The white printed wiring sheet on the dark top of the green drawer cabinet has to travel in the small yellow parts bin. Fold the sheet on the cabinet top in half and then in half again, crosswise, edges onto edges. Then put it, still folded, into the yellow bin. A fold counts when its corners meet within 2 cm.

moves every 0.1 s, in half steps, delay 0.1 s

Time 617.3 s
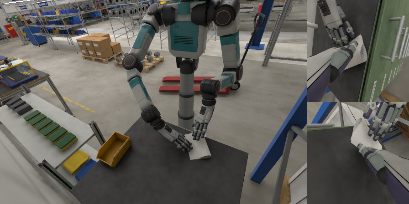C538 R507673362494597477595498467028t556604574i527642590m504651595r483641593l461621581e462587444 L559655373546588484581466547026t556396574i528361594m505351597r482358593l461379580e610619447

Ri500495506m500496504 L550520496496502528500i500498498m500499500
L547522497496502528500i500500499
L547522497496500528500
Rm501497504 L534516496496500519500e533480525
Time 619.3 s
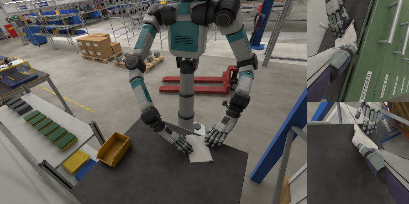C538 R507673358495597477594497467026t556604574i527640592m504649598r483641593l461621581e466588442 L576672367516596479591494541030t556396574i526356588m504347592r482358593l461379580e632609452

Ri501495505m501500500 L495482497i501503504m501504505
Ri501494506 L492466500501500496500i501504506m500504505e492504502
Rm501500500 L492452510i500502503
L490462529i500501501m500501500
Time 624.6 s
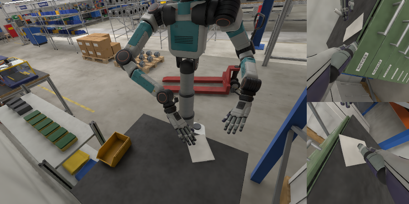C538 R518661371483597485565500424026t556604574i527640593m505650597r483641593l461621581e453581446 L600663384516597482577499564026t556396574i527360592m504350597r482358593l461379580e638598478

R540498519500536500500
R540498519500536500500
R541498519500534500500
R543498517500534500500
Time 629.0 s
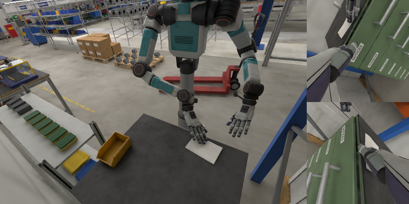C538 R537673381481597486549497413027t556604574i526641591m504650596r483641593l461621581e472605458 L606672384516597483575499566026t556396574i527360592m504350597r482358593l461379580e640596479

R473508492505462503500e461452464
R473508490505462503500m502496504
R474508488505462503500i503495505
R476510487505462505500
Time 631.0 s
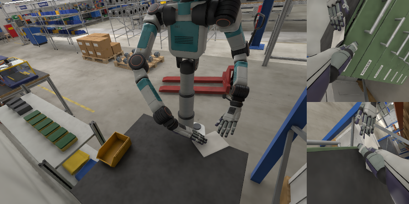C538 R526673365502597477600497497026t556604574i526640592m504649598r483641593l461621581e472585437 L593678390516597483575499566026t556396574i527360592m504350597r482358593l461379580e632600482

Rm501498502
hold
L496500499
Ri503494507 L474502496e492510494
L457500492e489514486
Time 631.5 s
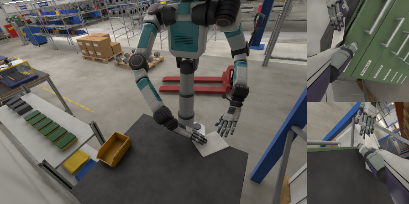C538 R526673365502597477600497497026t556604574i526640592m504649597r483641593l461621581e472585436 L593678390516597483575499566026t556396574i527360592m504350597r482358593l461379580e632600482

L463490490e497508486
L476478493e508500490
Rm501499502 L486464495e509496496
R499510502501498504500i503494507 L489458496
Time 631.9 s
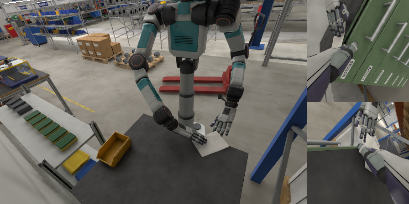C538 R526673365502597477600497497026t556604574i527640592m504649597r483641593l461621581e472585436 L585676388516597483575499566026t556396574i527360592m504350597r482358593l461379580e631602479

R500520502504498493500m501499501 L485456495
R503530503510498481500 L480460492501500498500
R505528503510498481500i503492508m501500500 L482468492501500496500e492510492
R505526503507500486500i503494506m501500499 L482476492501500496500e499508486
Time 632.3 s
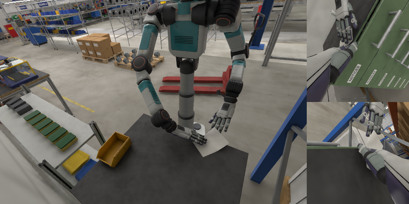C538 R527675365512597481599487497026t556604574i527640593m505649598r483641593l461621581e478589437 L582667387517597483575498566026t556396574i527360592m504350597r482358593l461379580e631602479

R505524503506500490500 L482480494501500496500e504508481
R506518507504498493500m500499500e591492474 L480480492503500493500e494514477
R505512505501498498500e564488483 L471474488505500486500
R502508501e523496494 L459472485508500482500
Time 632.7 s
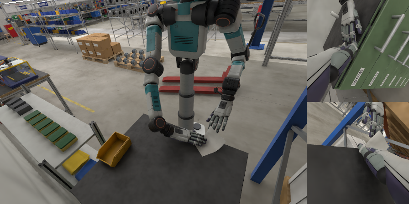C538 R528678366525596485597474496026t556604574i527640592m505650596r483641593l461621581e494591434 L578662386521597484575494566026t556396574i527360592m504350597r482358593l461379580e630605476

Rm499500501e506498499 L453478484508500480500
Ri501494507 L453488484507500478500e452538446
R498506500m499500501 L457498483509500477500e459532438
L475500490505500486500e475518457
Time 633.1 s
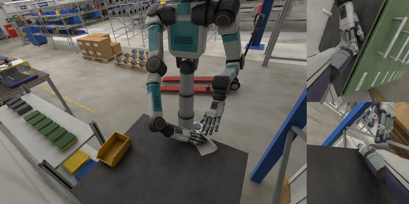C538 R529679366526596485596474496026t556604574i528641591m505650597r483641593l461621581e497590433 L569658382536593490573479565026t556396574i527360592m504350597r482358593l461379580e620614465

Ri500493507 L513498503497500507500e521488509
Rm499500500 L545500518493500522500
Rm499499501 L564508526490500527500
Ri500493508 L558512521491500523500
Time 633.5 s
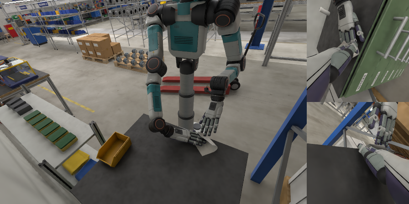C538 R529679366526596485596474497026t556604574i527641591m504650597r483641593l461621581e497590433 L570658383534593490573481565026t556396574i527360592m504350597r482358593l461379580e623612465

Rm501500500 L531508509
Rm501500500 L508502500499500504500
hold
hold
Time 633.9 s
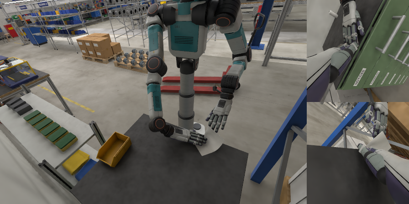C538 R528679366526596485596474496026t556604574i527641592m504650597r483641593l461621581e497590433 L577659385524596486575492566026t556396574i527360592m504350597r482358593l461379580e632605473

hold
hold
L519502493500508498500
R500504498e495502503 L538504485500514500500
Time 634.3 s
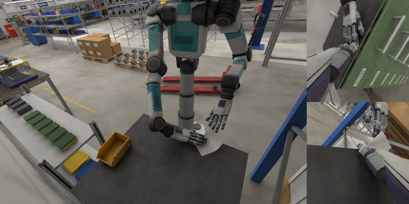C538 R528678366526596485596474497026t556604574i527640592m504650597r483641593l461621581e497590433 L578659385524596486575492566026t556396574i527360592m504350597r482358593l461379580e632605473

R501494496i500492508e454508513 L538504477500510500500
R499482496e425508522 L529504475
R474474496498502509500e415496522 L514502482
R453468495497506513500i500498503 L503500495
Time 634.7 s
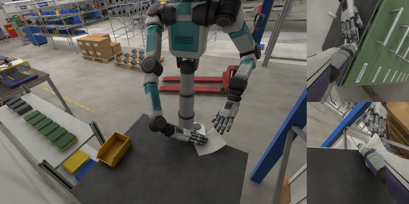C538 R529677366524596486597475497024t556604574i527635597m505650597r483641593l461621581e488591435 L585660381523596484579491561026t556396574i527360592m504350597r482358593l461379580e641600467

R454470498494510518500i500503498
R462476505493512524500i500506494
R467478508494514526500i500504495
R468482505493514524500i500503496
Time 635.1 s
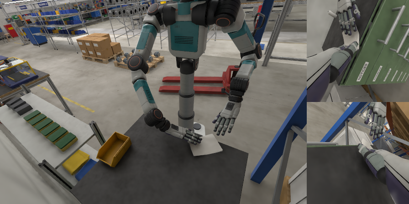C538 R519671365509598481599489490024t556604574i527636597m505650597r483641593l461621581e468587440 L586660380523596484579491561026t556396574i527360592m504350597r482358593l461379580e641600466

R481500505495508514500i500502497
R495520503
R499528502
R496522501500500500500
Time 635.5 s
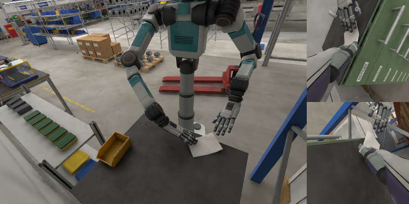C538 R514671366497597477599500484026t556604574i527640592m505650597r483641593l461621581e462583441 L585660380523596484579491561026t556396574i527360592m504350597r482358593l461379580e641600466

R494512501
Ri500498503
Rm500497503
Ri500497505m501496504
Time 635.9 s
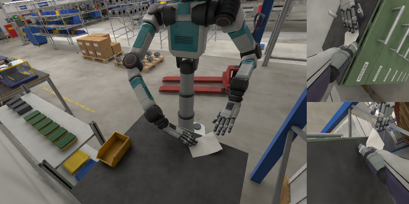C538 R513673366498597477599498484028t556604574i526642589m504652594r483641593l461621581e463585441 L585660380523596484579491561026t556396574i527360592m504350597r482358593l461379580e641600466

Ri500496505m501496505
Ri500496506
Ri501495506
Rm502496505
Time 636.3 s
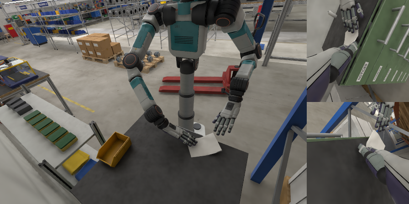C538 R513673366498597477599498484027t556604574i526642590m503651595r483641593l461621581e463585442 L585660380523596484579491561026t556396574i527360592m504350597r482358593l461379580e641600466

R498504500 L501502498500502502500
R500494500i501495506e495482489 L510510489501514504500
R504484501501502504500 L518522481499524506500
R515482505501506498500 L521528476500526508500
